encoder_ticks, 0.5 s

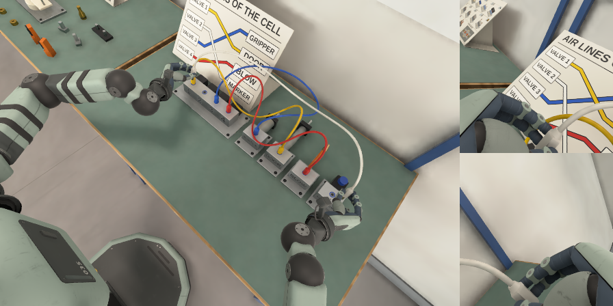R joints 88 65 89 102 24 55 16, 659 -357 156, 91 31 -28, 29 -95 -11, 11, tips 12 26 104, 20 49 106, 4 51 104, -8 37 46. L joints 75 43 113 103 55 76 30, 658 214 158, 90 -31 -31, -30 -95 8, 11, tips 11 -27 104, 20 -50 105, 5 -50 105, -9 -36 47. Torso joints 673. Base. Camera 292 -237 738, 37 26 -89, 68 -73 7
3044,2789,3064,3214,2319,2670,2234,11,12,26,104,20,49,106,4,51,104,-8,37,46,2897,2535,3338,3220,2677,2910,2393,11,11,-27,104,20,-50,105,5,-50,105,-9,-36,47,673,0,0,2048

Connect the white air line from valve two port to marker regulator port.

3009,2714,2896,3190,1971,2867,2132,1,13,41,99,19,41,103,4,46,102,-8,37,46,2894,2456,3182,3164,2541,3107,2458,0,13,-48,96,18,-40,101,4,-41,101,-9,-36,47,675,0,0,2048
